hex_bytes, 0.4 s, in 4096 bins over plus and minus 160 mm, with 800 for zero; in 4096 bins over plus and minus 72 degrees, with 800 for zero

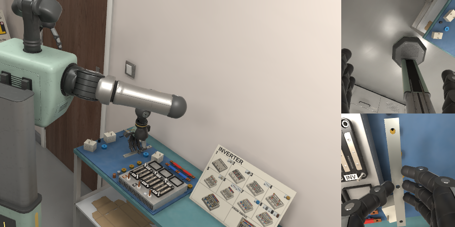R -13 1122 1584, -2 100 1, -65 -2 76, 10, tips 0 -15 143, 23 13 146, 0 13 146, -23 13 146. L -524 692 1795, 0 100 0, 94 0 -33, 126, tips 0 76 145, 23 -74 147, 0 -74 147, -23 -74 147. Base. Camera 1239, 7 49 87, 99 -14 0

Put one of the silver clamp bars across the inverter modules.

9644407787FB7E7B82FFF800800800800800800800800800800800800800804800800800800000800800800800800800800800800800800800800800800
